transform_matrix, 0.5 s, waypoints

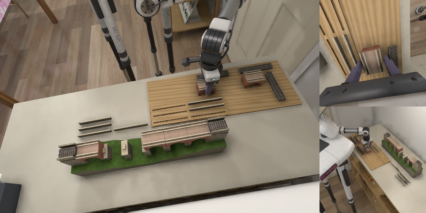R 629 27 51, 1 0 -100, -91 42 0, 60. Base. Camera 932 -302 670, -46 16 -87, 52 85 -12
matrix: -0.424 -0.906 0.006 0.629 -0.906 0.424 0.004 0.027 -0.006 -0.003 -1.000 0.051; gripper: 0.060
base: 0.000 0.000 0.000

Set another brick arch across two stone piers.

matrix: -0.424 -0.906 0.006 0.629 -0.906 0.424 0.004 0.027 -0.006 -0.004 -1.000 0.049; gripper: 0.055
